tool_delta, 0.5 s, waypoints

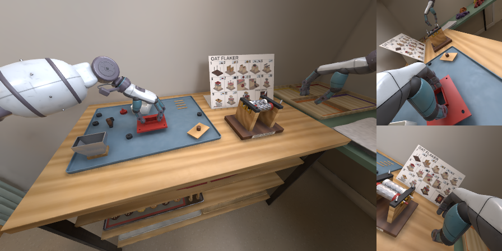R 530 235 500, -6 99 10, -22 -11 97, 45, tips 22 25 153, 29 90 155, 6 91 154. L -178 346 488, 2 100 1, -96 2 -30, 53, tips 22 -21 153, 30 -94 154, 6 -94 154. Camera 401, 0 62 78, 100 0 0

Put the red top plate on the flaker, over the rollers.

R500500500500500500499t500499500 L530391390500500501485t501481497i500512498m500507498
